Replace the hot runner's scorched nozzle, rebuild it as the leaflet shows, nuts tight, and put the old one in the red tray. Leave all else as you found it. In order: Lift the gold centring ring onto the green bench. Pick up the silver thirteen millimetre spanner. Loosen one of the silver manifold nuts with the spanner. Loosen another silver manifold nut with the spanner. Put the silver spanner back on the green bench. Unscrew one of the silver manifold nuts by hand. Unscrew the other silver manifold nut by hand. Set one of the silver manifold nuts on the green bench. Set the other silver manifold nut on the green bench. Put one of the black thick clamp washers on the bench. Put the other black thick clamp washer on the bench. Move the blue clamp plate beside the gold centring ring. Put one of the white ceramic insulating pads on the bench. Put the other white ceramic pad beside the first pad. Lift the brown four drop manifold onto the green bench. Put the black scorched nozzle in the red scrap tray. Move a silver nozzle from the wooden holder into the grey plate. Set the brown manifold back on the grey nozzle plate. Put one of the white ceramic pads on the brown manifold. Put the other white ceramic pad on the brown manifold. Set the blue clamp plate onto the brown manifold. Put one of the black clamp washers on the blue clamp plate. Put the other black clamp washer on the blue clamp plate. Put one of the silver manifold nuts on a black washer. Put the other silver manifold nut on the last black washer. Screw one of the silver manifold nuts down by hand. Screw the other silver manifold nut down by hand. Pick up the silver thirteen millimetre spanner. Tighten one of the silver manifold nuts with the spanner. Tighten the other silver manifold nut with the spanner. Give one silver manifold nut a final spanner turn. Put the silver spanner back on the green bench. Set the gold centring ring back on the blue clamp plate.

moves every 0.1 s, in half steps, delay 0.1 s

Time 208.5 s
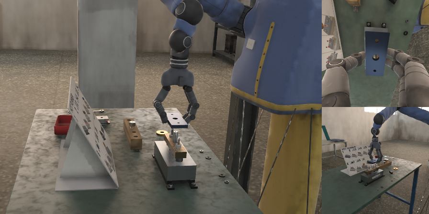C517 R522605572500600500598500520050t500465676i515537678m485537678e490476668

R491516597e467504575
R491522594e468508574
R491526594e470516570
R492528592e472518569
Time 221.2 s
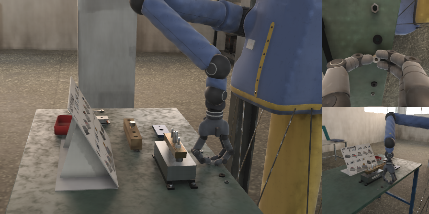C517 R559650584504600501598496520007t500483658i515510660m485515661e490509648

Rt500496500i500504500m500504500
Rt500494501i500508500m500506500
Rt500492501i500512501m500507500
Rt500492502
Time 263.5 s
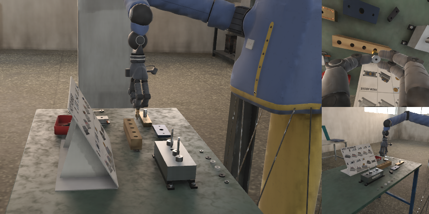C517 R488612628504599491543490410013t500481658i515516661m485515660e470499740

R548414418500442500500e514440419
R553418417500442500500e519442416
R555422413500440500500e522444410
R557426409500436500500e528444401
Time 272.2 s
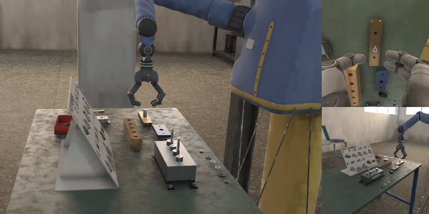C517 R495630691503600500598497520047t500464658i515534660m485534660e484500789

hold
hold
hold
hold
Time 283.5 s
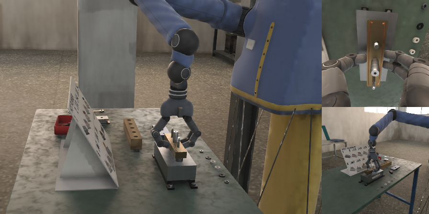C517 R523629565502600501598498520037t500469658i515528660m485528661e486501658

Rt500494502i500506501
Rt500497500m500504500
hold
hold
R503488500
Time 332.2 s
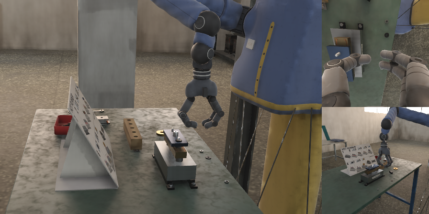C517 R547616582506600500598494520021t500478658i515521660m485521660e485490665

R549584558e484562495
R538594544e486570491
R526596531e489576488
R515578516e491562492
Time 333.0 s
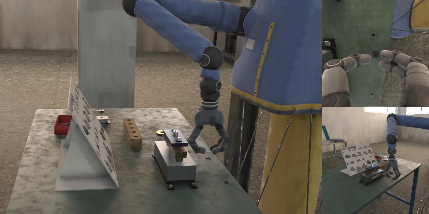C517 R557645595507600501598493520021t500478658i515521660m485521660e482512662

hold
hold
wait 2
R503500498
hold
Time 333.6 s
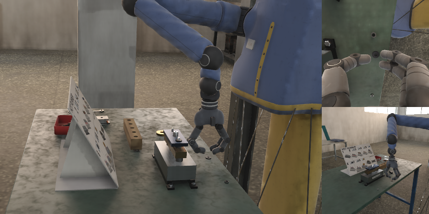C517 R557645596507600501598493520021t500478658i515521660m485521660e482512662

hold
hold
R503512500
R503524500
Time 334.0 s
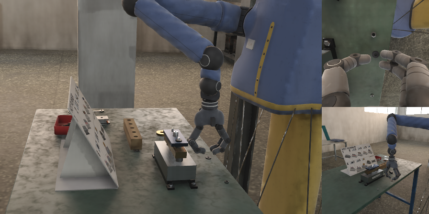C517 R557645595507600501598493520021t500478658i515521660m485521660e482512661

R504528499
R503520498
R502510499500500500500
hold
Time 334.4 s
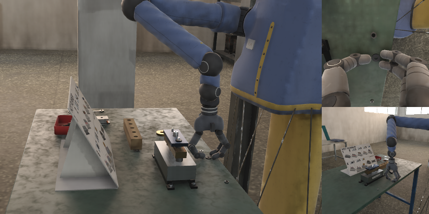C517 R557650595507600501598493520020t500478658i515521660m485521660e482516661

Rt500504501i500496500m500496500
Rm500495500
Rt500504501i500495500m500495500
Rt500503501i500495500m500495500
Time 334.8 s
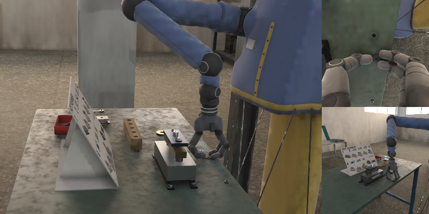C517 R557650595507600501598493520013t500482658i515518660m485517660e482516661

Ri500495500m500495500
Rt500502501i500495500m500495500
Rt500499500i500500499m500499499
Rt500501499i500499499m500498498
Rt500503498i500498498m500497497
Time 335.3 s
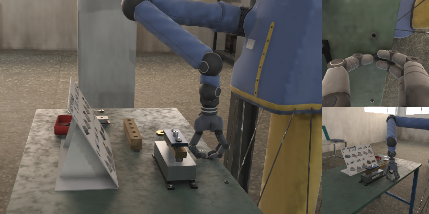C517 R557650595507600501598493520008t500483658i515514660m485514661e482516661

hold
Ri500497499m500496498
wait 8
R504496499
R504490499
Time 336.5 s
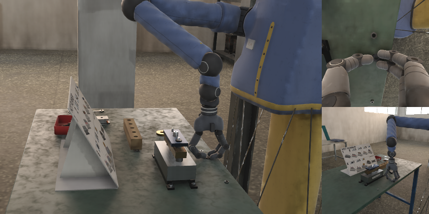C517 R557651595507600501598493520009t500483658i515514660m485514660e482516661

R502482499
R502478499
R502480499
R502484499
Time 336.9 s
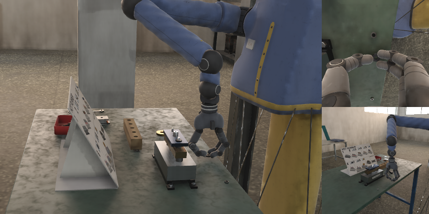C517 R557648595507600501598493520008t500483658i515514660m485514660e481514661

R502490499
hold
hold
R502478499
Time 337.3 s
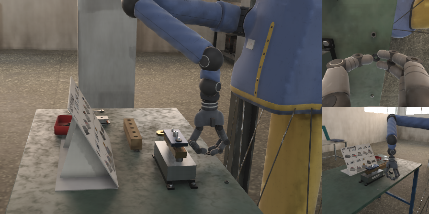C517 R557646595507600501598493520008t500483658i515514660m485514660e481513662

R498454497e498462514
R484426489e500444520
R473406481e501432527
R454400469e498428537
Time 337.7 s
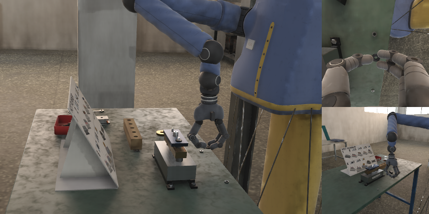C517 R555637595507600501598493520008t500483658i515514660m485514660e482506664

R439406463e499432538
R426416458
R419428453
R410442448
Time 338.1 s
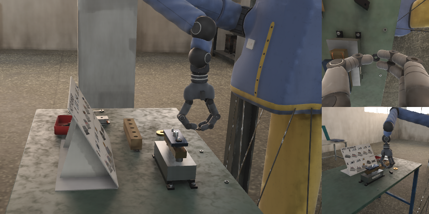C517 R543618588507600501598493520008t500483658i515514660m485514660e482492671

R410458448e505476506
R423488455e505494494
R447514467e502512489
R474526482e499520488
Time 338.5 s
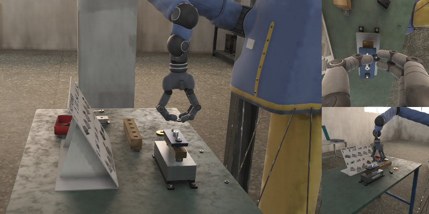C517 R524609578508600502598492520008t500483658i515514660m485514660e483486673

R494520495e496514495
R503510500
hold
hold
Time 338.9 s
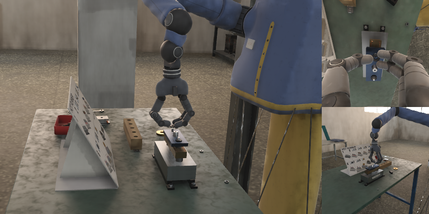C517 R520614576507600502598493520008t500483658i515514660m485514660e483489671

hold
R502500499
R503502498
R503504498
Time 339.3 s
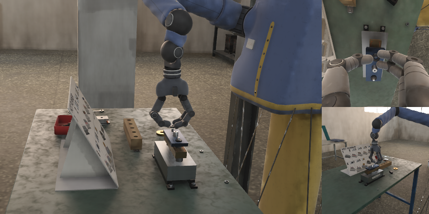C517 R520614576507600501598493520008t500483658i515514660m485514660e483489671

R503506498
R502506499i500496498
R502508499
R503512500
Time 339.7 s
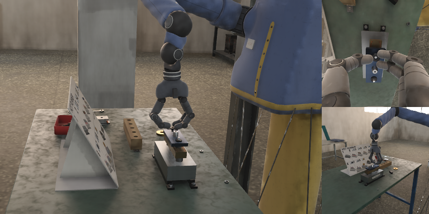C517 R520616575507600501598493520008t500483658i515514660m485514660e483490671

R504514499
R504508499
R503502498
hold
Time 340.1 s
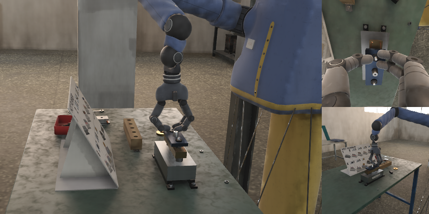C517 R520618576507600501598493520008t500483658i515514660m485514660e482492670

hold
Rt500502499i500497498m500497499
Rt500501500i500499500m500499500
Rt500499500i500501500m500501500
Rt500498500i500502500m500502500
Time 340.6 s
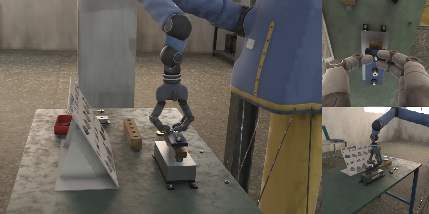C517 R520618575507600501598493520009t500483658i515514660m485514661e482492670

Rt500496500i500504500m500504500
Rt500494501i500505500m500505500
Rt500492502i500506500m500507500
Rt500493502
Rt500494502
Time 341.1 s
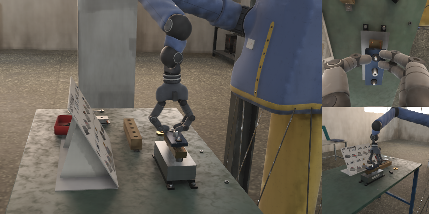C517 R520618575507600501598493520019t500478657i515519660m485519660e482492670

hold
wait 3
Rt500498502
R503496500
R503484500
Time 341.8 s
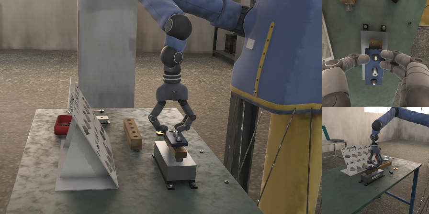C517 R520618575507600501598493520025t500474658i515522660m485522660e482492670

R506470505t500505501i500496500m500496500
R524466522t500507499
R544478542t500503499i500499500m500499500
R565504559500498500500t500504497i500497498m500496498e490502523
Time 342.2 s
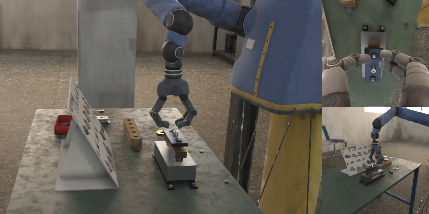C517 R522613577507600501598493520020t500477659i515519660m485520660e482489672

R575530569t500502500i500499500m500499500e487516520
R574548572502498499500t500503499i500497499m500497499e484532515
R575560569t500506497i500494498m500494498e485544504
R568566564502498499500t500500501i500501501m500501501
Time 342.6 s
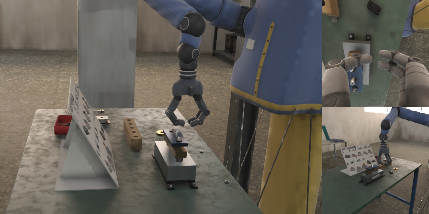C517 R536618591506600501598494521014t500480658i515517659m485517660e480491676

R566574561m500502501
R555582553502498499500t500497502
R542580539
R527566522500498500500e493552490
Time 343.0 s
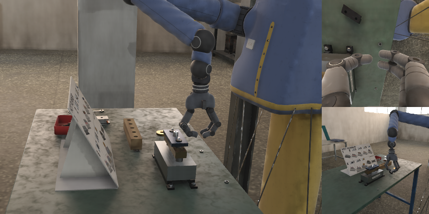C517 R549634604507600502597493522014t500481659i515518660m485517660e477503674

R516546511e497534492
R505522504
hold
hold
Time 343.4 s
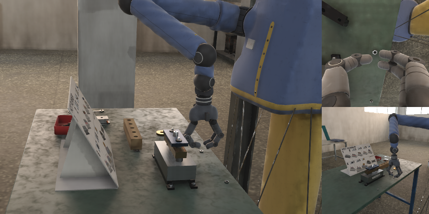C517 R553645607507600502597493523015t500480659i515518660m485518660e477511672

R503500500
R503512500
R502524499
R502526499
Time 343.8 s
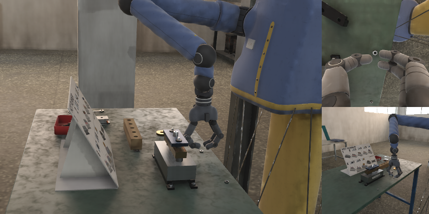C517 R553646607507600501597493523015t500480659i515518660m485518660e477512672

R502522499
hold
R504502499
R504500499t500505501i500496500m500496500
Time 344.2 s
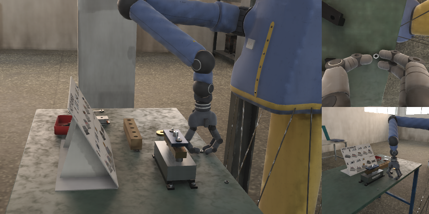C517 R552650607507600502597493523014t500481658i515518660m485518660e477516671

Ri500495500m500495500
Rt500505501i500495500m500495500
Rt500504500i500495500m500495500
Rt500498500i500499500m500495500
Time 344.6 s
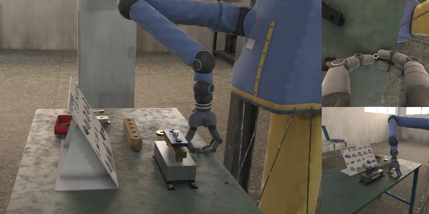C517 R552650607507600501597493523006t500486658i515514660m485513660e477516671

Ri500500499m500495500
Rt500500499i500498498m500500499
Rt500503499i500496499m500500499
hold
